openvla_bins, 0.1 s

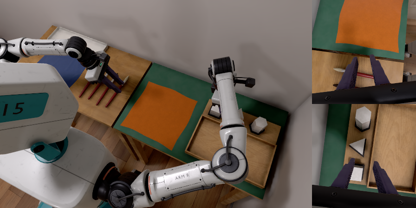R 285 23 930, 30 53 79, -46 81 -37, 50. L -161 -76 1012, 47 48 74, -20 87 -44, 32. Base. Camera 959, -8 -46 -88

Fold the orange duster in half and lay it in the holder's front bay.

110 130 129 128 128 128 89 142 134 126 126 138 138 64 128 128 128
